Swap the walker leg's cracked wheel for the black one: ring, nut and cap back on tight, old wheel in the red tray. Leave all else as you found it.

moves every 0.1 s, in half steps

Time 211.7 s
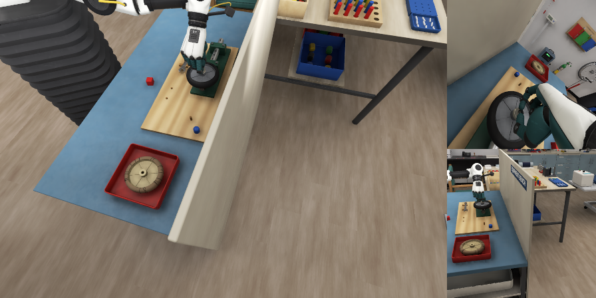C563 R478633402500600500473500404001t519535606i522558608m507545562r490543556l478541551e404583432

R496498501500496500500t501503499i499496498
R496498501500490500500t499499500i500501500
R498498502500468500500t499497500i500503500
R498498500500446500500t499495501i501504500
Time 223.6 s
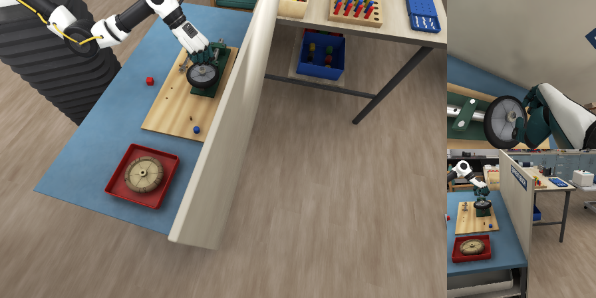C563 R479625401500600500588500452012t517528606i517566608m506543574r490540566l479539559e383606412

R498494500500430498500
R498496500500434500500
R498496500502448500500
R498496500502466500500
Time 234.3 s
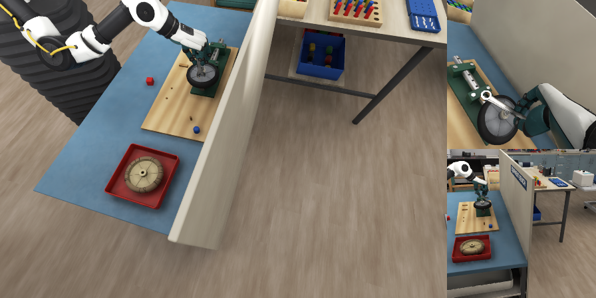C563 R479620395506600499599495515009t515532624i524556626m506557625r490543556l478541551e377599387

R538488419500480498500
R525500445500486498500
R513508472500492498500
R504508490
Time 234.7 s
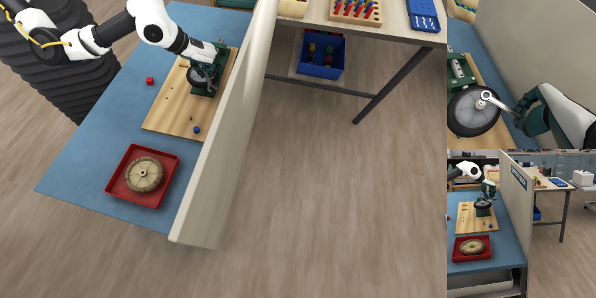C563 R485620382506600501596494526009t515532624i524556626m506557625r490543556l478541551e382592382

R498502500
hold
hold
hold
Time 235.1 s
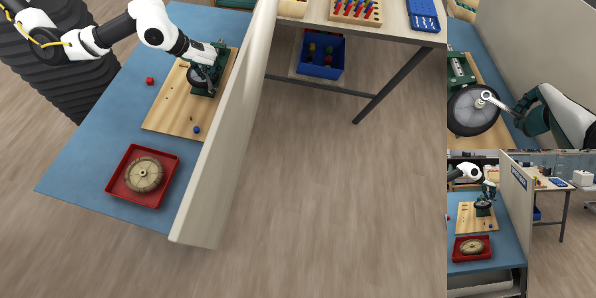C563 R486620382507600500596494526009t515532624i524556626m506557625r490543556l478541551e382592382

R498508500
R498518500498502500500
R496524499
R496522501500502500500
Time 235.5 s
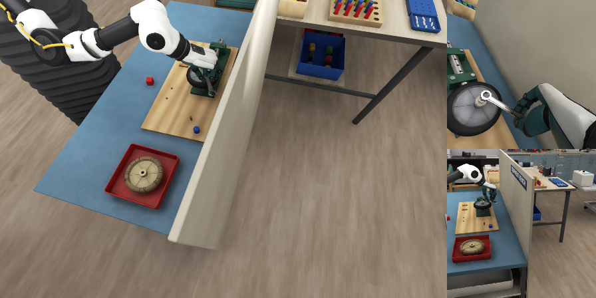C563 R486624381507600500597494525009t515532624i524556626m506557625r490543556l478541551e381593383

R498516500
R498508500
R498504502
R498502502
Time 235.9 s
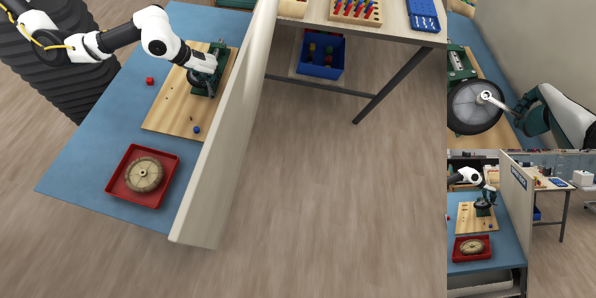C563 R486628381506600500597494525009t515532624i524556626m506557625r490543556l478541551e381594384

R498500502
hold
R497496504
Rt503517495
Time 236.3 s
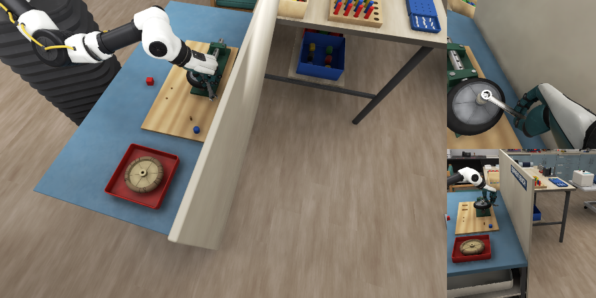C563 R486628381506600500597494525009t515532624i524556626m506557626r490543556l478541551e381594384

hold
hold
R495496503
hold
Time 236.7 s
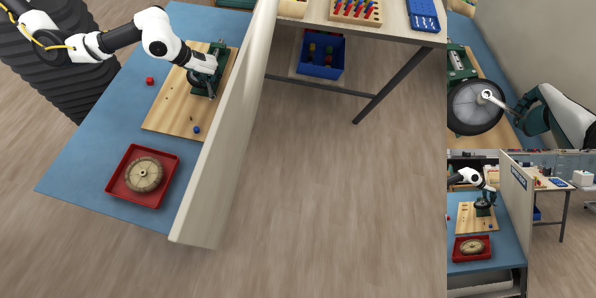C563 R486628382506600500597494525008t516533624i524556626m506557626r490543556l478541551e381594384

hold
R497494504
hold
R497496506
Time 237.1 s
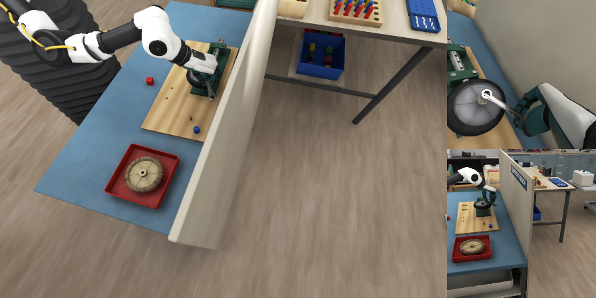C563 R486628382506600500597494525008t516533624i524556626m506557626r490543556l478541551e381595384

hold
hold
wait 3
R495496503
hold
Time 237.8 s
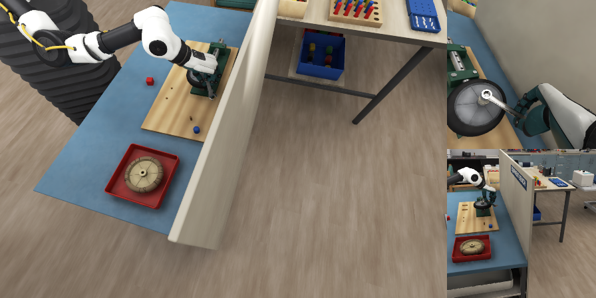C563 R485629382506600500597494525009t516533624i524556626m506557626r490543556l478541551e381595384

hold
hold
R498494498
R499494494
R499494494498500500500
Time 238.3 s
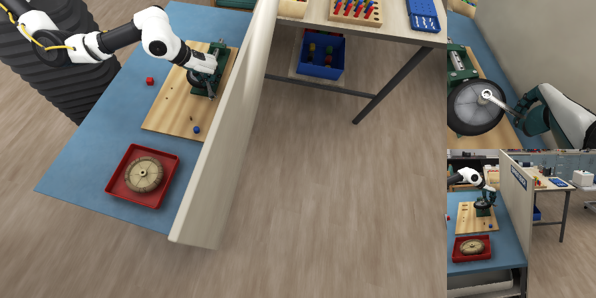C563 R485628382506600500597494525008t516533624i524556626m506557626r490543556l478541551e381595384

R498496500
hold
R495496503
hold
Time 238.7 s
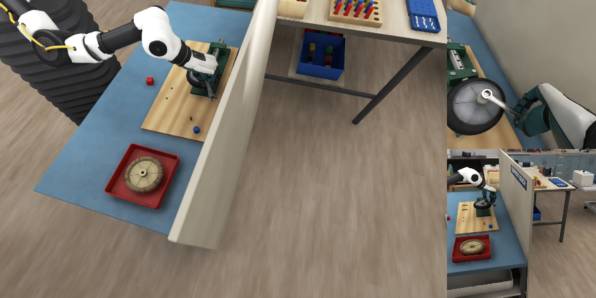C563 R485629381506600499597494525008t516533624i524556626m506557626r490543556l478541551e381595384

hold
hold
R497496504
hold
hold
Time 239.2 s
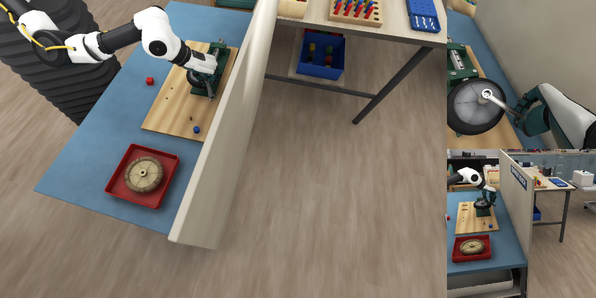C563 R485629382506600499597494525008t516533624i524556626m506557626r490543556l478541551e381595384

R495494503
hold
hold
R498496502
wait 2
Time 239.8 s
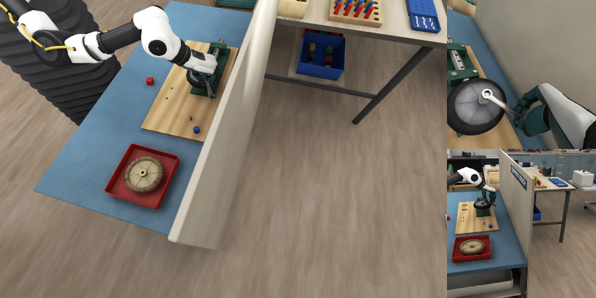C563 R485629382506600499597494525008t516533624i524556626m506557626r490543556l478541551e381595384

R498496500
R499496496500498500500t501517494i499492497
R496494497498500500500
R496494499498504500500
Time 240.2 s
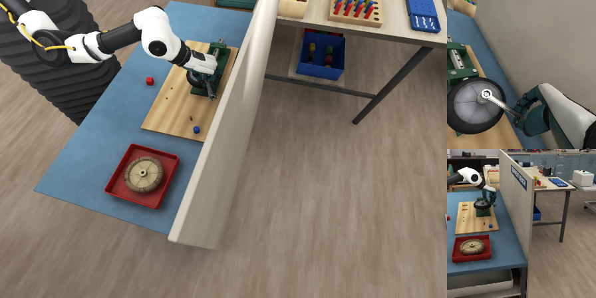C563 R485628381506600499597494525008t516533624i525556626m506557626r490543556l478541551e381595384

R496496501500500500500
R498496502
R498496502
R497496504500502500500
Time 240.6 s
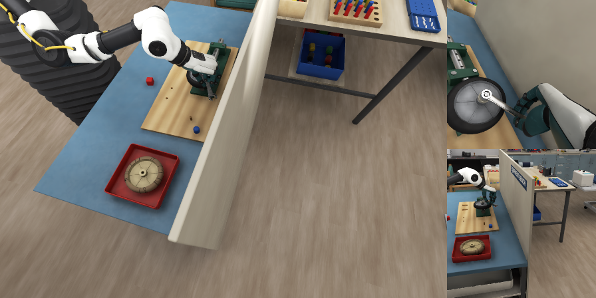C563 R485629381506600499597494525008t516533624i525556626m506557626r490543556l478541551e381595384

hold
R497494504500498498500
R495496503500498498500
R495496503500502500500
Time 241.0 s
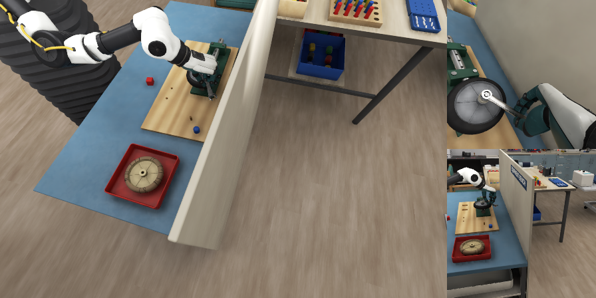C563 R485629381507600499597494525008t515533624i525556626m506557626r490543556l478541551e380595384

R497496506500500500500
R499494508500496500500
hold
Rt503516495m499492496
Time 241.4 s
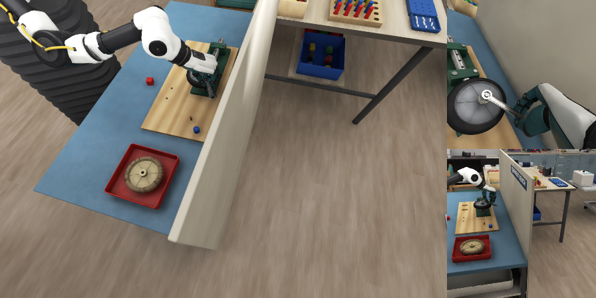C563 R485629382507600499596494526008t515533624i525556626m506557626r490543556l478541551e381595384

hold
hold
R496496501498502500500
R496498499
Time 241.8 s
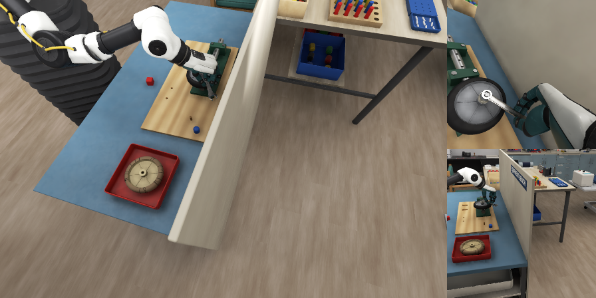C563 R485629382507600498597494525008t515533624i525556626m506557625r490543556l478541551e381595384

R496500501498502500500
R497500504
R498500502498500498500
hold
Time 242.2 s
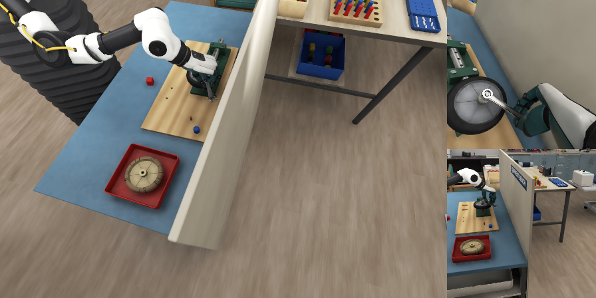C563 R485630382507600497597494525008t515533624i525556626m506557625r490543556l478541551e380596385

R496498499498500500500
hold
R497498504
hold
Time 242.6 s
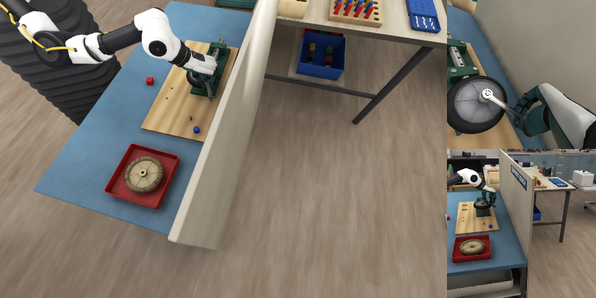C563 R485630382507600497597494525008t515533624i525556626m506557625r490543556l478541551e380596385

hold
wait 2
Rt502509498i499496499m500496499
Rt501500500i500499500m500499500
Rt500498500i500502500m500502500
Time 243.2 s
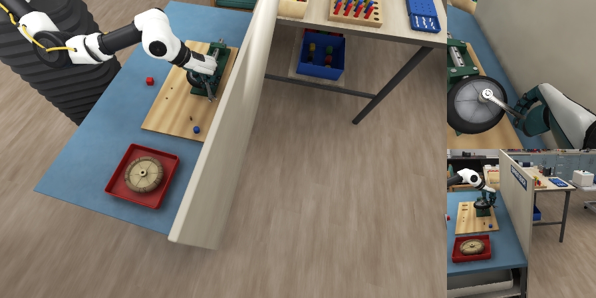C563 R485630382507600497597494525011t515531625i525557626m506557626r490543556l478541551e380596385

Rt500496499i500504499m500504499
Rt500491499i501513499m500512499r500499502l500499501
Rt500484500i499517500m500519500r500497503l500499504
Rt500488500i499517500r500499505l500499503
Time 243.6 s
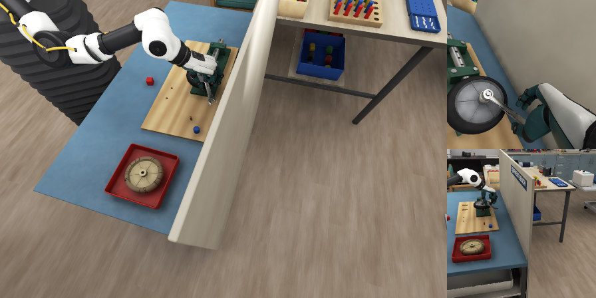C563 R485630382507600497597494525038t515519624i525572626m506573625r490541558l478540554e380596385

Ri499509500r500499503l501499505
Rr500500502l501499504
Rr500500502l501499504
Rr500500502l500500502
Rr500500502l500500502
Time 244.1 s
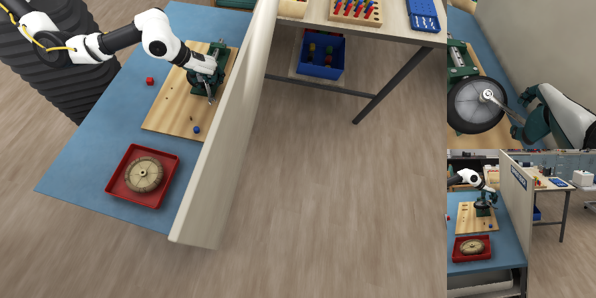C563 R485630382507600497597494525047t515515624i524577626m506578626r490541563l479539559e380596385

R498498498r500500502l500500501
R500504490502498500500r500500502
R502508478506496501500r500500502
R506512463508496501500
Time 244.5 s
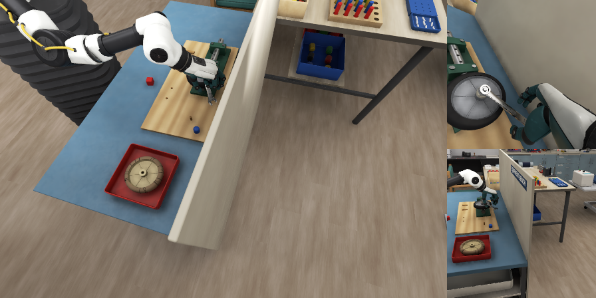C563 R486632378506600499596494526047t515515624i524577626m506578626r490541565l479539560e381595384

R510512451506496501500r500499501
R513506447
R510500455
R505498472500500500500
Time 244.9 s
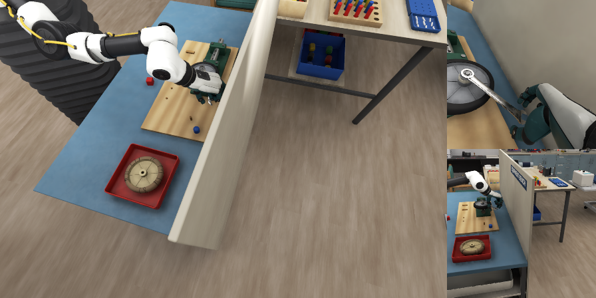C563 R489634368506600502596494528047t515515624i524577626m506578626r490540566l479539560e386588384

R493498483500508500500
R474496487498520500500
R459496489498530500500
R454494494500532500500
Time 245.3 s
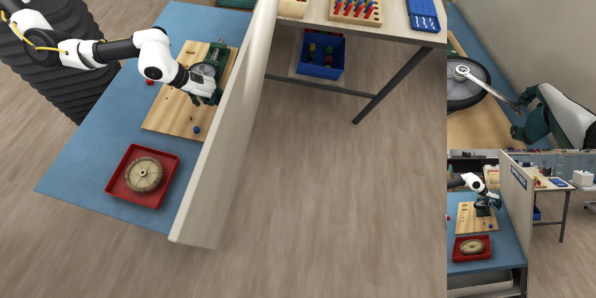C563 R483634365506600500599494512048t515515624i524578626m506578626r490540566l479539560e380591379

R454496498500532500500
R455498501500532500500i499499500
R457498505500532500500m501498499
R454498506502532500500m501497499
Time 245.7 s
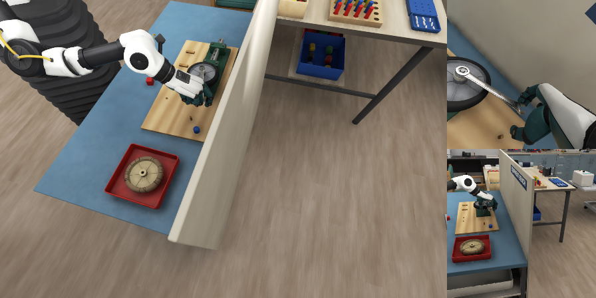C563 R475634365507600499599493489051t515515624i524581626m506581626r490540566l479539560e368594372

R458500507502530500500i499496499m501495499
R464500508500524502500i499495499
R470500509500518502500i499494499m500493499
R472500508502516502500i499493500m500492499
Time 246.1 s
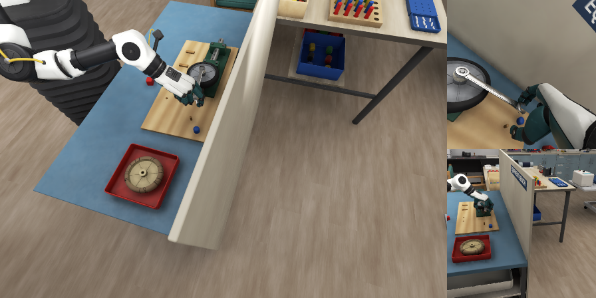C563 R469634367507600498596493472051t515515624i524581625m506582626r490540566l479539560e362595369

R477500506502512502500i499492500
Rm500491499
R491500503500502502500i499492499m500491498
Ri499492499m500491498
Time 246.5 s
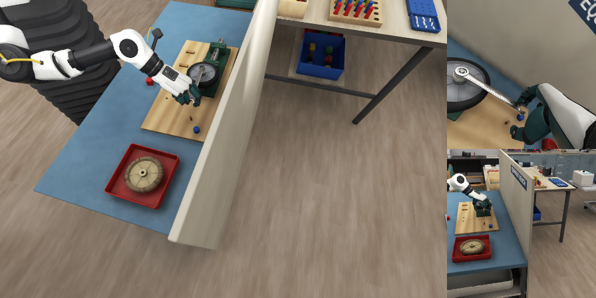C563 R467633367507600498595493468049t515515624i524579625m506579625r490540566l479539560e360595368

Ri499492499m500491498
R493502503
R489502504502502502500m500492499
R485502508502508502500
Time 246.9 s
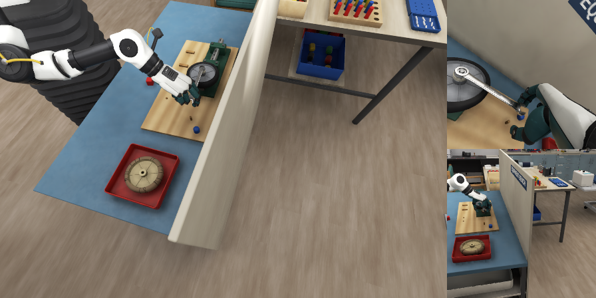C563 R467633367507600498594493467047t515515624i524578625m506578625r490540566l479539560e360595368

R483502507500508502500i499493500
hold
R491502505502502502500
hold
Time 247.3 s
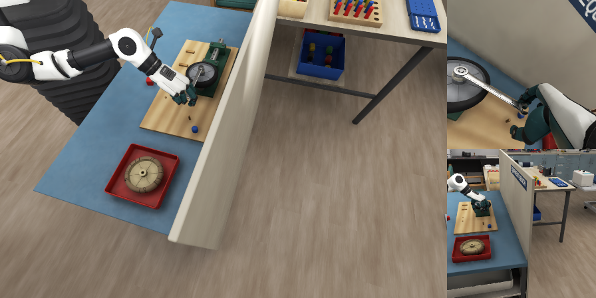C563 R465634368506600498593494464041t515515624i523573625m506571624r490540566l479539560e359596368

Ri500499500m500503501
Ri500500499m500506501
R504496501500494500500i500501500
R511496498500486500500i500502499m500503500
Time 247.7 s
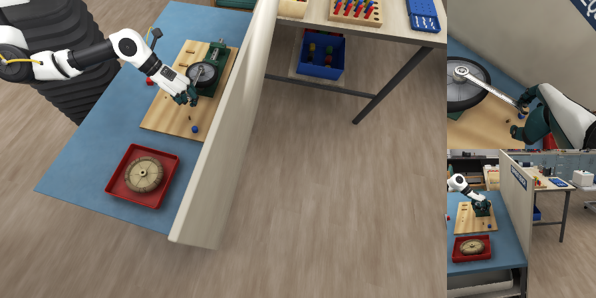C563 R466634368506600498594494466044t515515624i523573625m506577625r490540566l479539560e359596368

R519494507500482498500i500503500
R522492526504484499500
R522490548508488499500i501503500
R520488564509492497500i501502500
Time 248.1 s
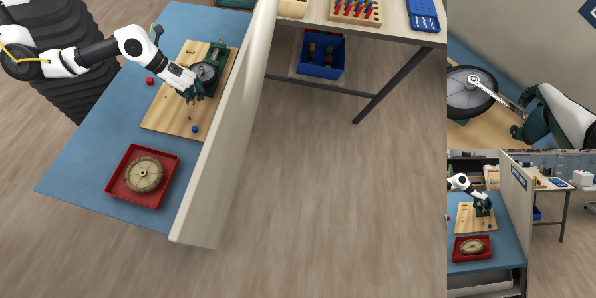C563 R471633374506600503597494476047t515515624i524577625m506578625r490540566l479539560e363597372

R517490570509494497500
R516490563509496497500
R514490549509498497500
R507492534
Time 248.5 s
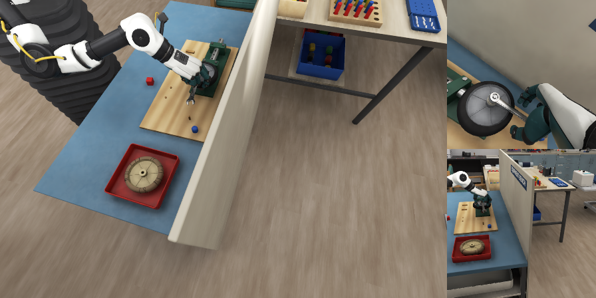C563 R474632386508599509597494478047t515515624i524577625m506578625r490540566l479539560e367602381

R501494518
R499496508
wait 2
R498496502
hold
